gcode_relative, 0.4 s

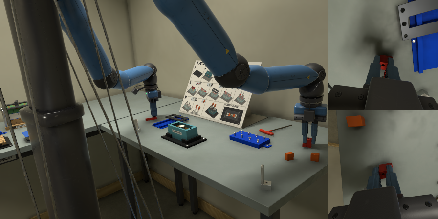R 559 -416 832, 0 0 -100, -20 98 0, 15. L 534 324 835, 0 0 -100, -58 -82 0, 15. Base. Camera -410 -699 1238, 68 68 -27, 68 -72 -10

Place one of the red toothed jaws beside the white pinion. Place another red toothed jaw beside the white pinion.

T1 G91 G1 X-1.6 Y3.2 Z30.8 A0.0 B0.0 C0.0 S9.3
T2 G91 G1 X-5.6 Y-10.3 Z42.1 A0.1 B-0.2 C3.2 S9.1
